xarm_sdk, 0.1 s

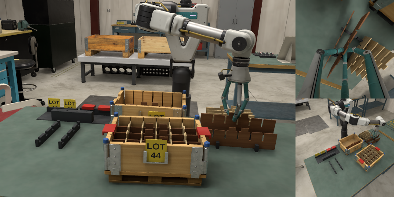R 486 208 111, 1 0 -100, -100 0 -1, 1, tips 0 -8 200, 5 4 199, -4 4 199. Base. Camera 1520 -5 507, -94 -11 -31, -13 99 2
arm.set_servo_cartesian([485.7, 207.6, 110.9, -179.6, 0.1, -90.0])
arm.set_gripper_position(5)
arm.move_thumb(0.0, -8.4, 199.6)
arm.move_index(4.8, 4.1, 198.7)
arm.move_middle(-4.4, 4.1, 199.3)
base.move(0.0, 0.0, 0.0)

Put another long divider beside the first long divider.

arm.set_servo_cartesian([485.0, 207.7, 181.0, -180.0, -0.2, -90.0])
arm.set_gripper_position(0)
arm.move_thumb(0.0, 1.5, 196.1)
arm.move_index(-4.2, -2.3, 194.9)
arm.move_middle(4.9, -2.9, 195.0)
